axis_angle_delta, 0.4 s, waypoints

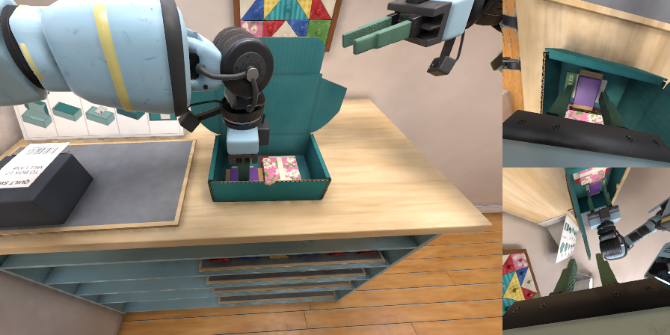R 595 -194 1093, 0 95 -32, -100 2 5, 36. L 514 -3 883, 0 1 -100, 100 -2 0, 49. Base. Head -3 46. Camera 233 -4 1180, 70 -4 -72, -5 -100 0

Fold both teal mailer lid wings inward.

right position: 0.0 0.0 0.0
left position: -0.3 0.8 6.0; rotation: -0.99 0.16 0.01 0.5
base: 0.0 0.0 0.0
